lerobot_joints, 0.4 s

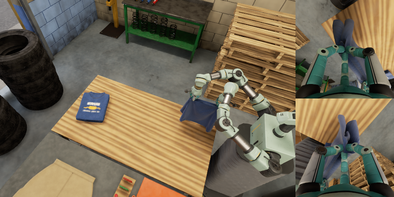R joints 119 26 -116 70 -97 107 -87, 588 -210 411, 0 -1 -100, 0 -100 1, 4, tips 0 -10 143, 9 5 143, -9 4 142. L joints 102 -21 -72 73 -133 134 137, 369 -210 409, 0 0 -100, 0 100 0, 3, tips 0 10 143, 8 -4 143, -8 -4 142. Torso joints 467. Base. Camera 681 802 1604, 18 -58 -80, -94 -34 4
{"right_j1.pos": 118.7, "right_j2.pos": 26.3, "right_j3.pos": -115.5, "right_j4.pos": 70.0, "right_j5.pos": -96.9, "right_j6.pos": 107.3, "right_j7.pos": -86.8, "right_grip.pos": 3, "right_thumb_x.pos": 0.0, "right_thumb_y.pos": -10.2, "right_thumb_z.pos": 142.9, "right_index_x.pos": 8.9, "right_index_y.pos": 4.6, "right_index_z.pos": 143.1, "right_middle_x.pos": -8.8, "right_middle_y.pos": 3.6, "right_middle_z.pos": 142.1, "left_j1.pos": 101.6, "left_j2.pos": -20.7, "left_j3.pos": -72.4, "left_j4.pos": 73.1, "left_j5.pos": -133.2, "left_j6.pos": 134.3, "left_j7.pos": 136.7, "left_grip.pos": 2, "left_thumb_x.pos": 0.0, "left_thumb_y.pos": 9.9, "left_thumb_z.pos": 142.5, "left_index_x.pos": 7.9, "left_index_y.pos": -4.4, "left_index_z.pos": 142.5, "left_middle_x.pos": -8.1, "left_middle_y.pos": -4.3, "left_middle_z.pos": 142.4, "t1.pos": 467.4, "forward.pos": 0.0, "left.pos": 0.0, "turn_left.pos": 0.0}

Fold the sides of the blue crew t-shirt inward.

{"right_j1.pos": 118.1, "right_j2.pos": 26.5, "right_j3.pos": -115.5, "right_j4.pos": 70.7, "right_j5.pos": -96.9, "right_j6.pos": 106.4, "right_j7.pos": -85.9, "right_grip.pos": 20, "right_thumb_x.pos": 0.0, "right_thumb_y.pos": 14.2, "right_thumb_z.pos": 125.9, "right_index_x.pos": -23.0, "right_index_y.pos": -13.2, "right_index_z.pos": 113.1, "right_middle_x.pos": 21.8, "right_middle_y.pos": -13.0, "right_middle_z.pos": 114.3, "left_j1.pos": 100.6, "left_j2.pos": -20.5, "left_j3.pos": -72.6, "left_j4.pos": 74.1, "left_j5.pos": -133.7, "left_j6.pos": 134.0, "left_j7.pos": 137.4, "left_grip.pos": 19, "left_thumb_x.pos": 0.0, "left_thumb_y.pos": -13.6, "left_thumb_z.pos": 126.3, "left_index_x.pos": -22.1, "left_index_y.pos": 12.4, "left_index_z.pos": 114.3, "left_middle_x.pos": 22.2, "left_middle_y.pos": 13.2, "left_middle_z.pos": 114.0, "t1.pos": 505.2, "forward.pos": 0.0, "left.pos": 0.2, "turn_left.pos": 0.0}
